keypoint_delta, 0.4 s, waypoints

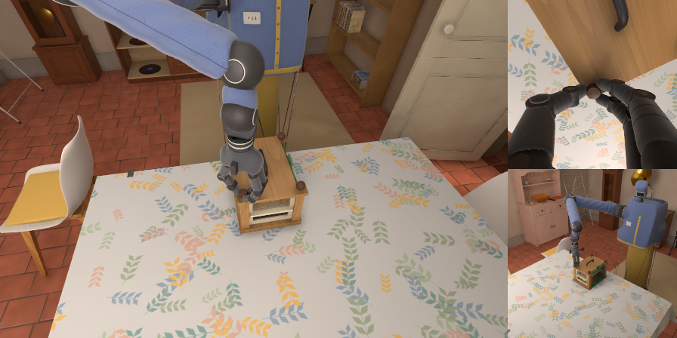R -31 587 461, 0 100 0, 93 0 -37, 14, tips 0 -20 175, 15 16 176, -15 16 176. Base. Camera 785, 0 73 68, 100 0 0

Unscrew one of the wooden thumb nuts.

R500499497512499479486499522t500525488i500483493m500483493 B500500500
